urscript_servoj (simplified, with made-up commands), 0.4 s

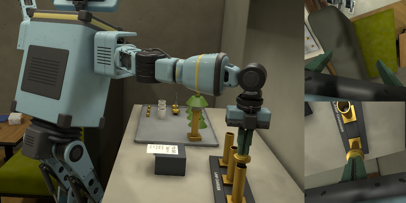R joints 107 131 -87 50 -91 92 -107, -137 -832 1019, 0 0 -100, 44 -90 0, 7. L joints 3 139 37 119 138 -78 47, 353 249 1213, 0 0 -100, 0 100 0, 110. Torso joints 472. Base. Camera -955 -1035 1382, 81 51 -28, 54 -84 4
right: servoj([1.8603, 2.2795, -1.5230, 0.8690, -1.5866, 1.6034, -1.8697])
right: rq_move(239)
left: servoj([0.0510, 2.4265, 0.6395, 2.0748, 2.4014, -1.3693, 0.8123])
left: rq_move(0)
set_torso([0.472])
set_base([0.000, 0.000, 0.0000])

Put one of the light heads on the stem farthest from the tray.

right: servoj([1.8682, 2.2805, -1.5337, 0.8689, -1.5870, 1.5966, -1.8700])
right: rq_move(255)
